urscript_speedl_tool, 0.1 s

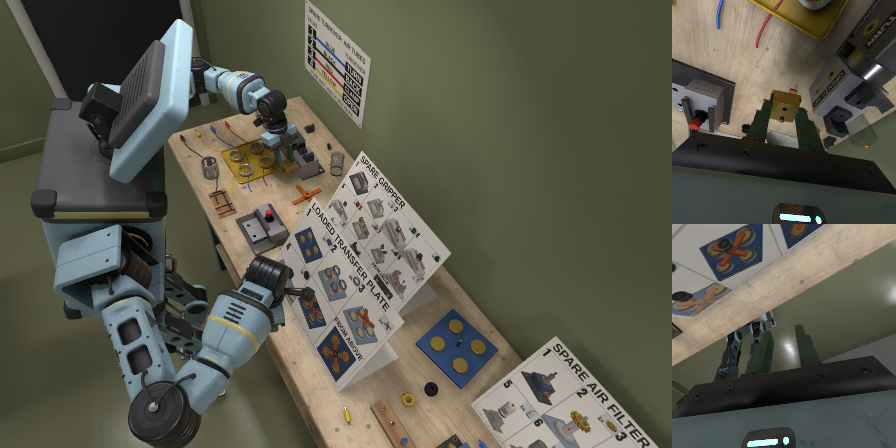R -91 999 477, 0 100 0, 25 0 -97, 31. L -102 1056 1084, 19 96 -20, 74 -1 67, 34. Base. Camera 1170, 5 79 62, 100 -6 0

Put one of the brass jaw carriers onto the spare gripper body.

speedl(in_tool([0.000, 0.000, 0.000, 0.00, 0.00, 0.00]), a=5) # right
rq_move(183) # right
speedl(in_tool([0.000, 0.000, 0.000, 0.00, 0.00, 0.00]), a=5) # left
rq_move(255) # left
set_base([0.045, 0.010, -0.43])
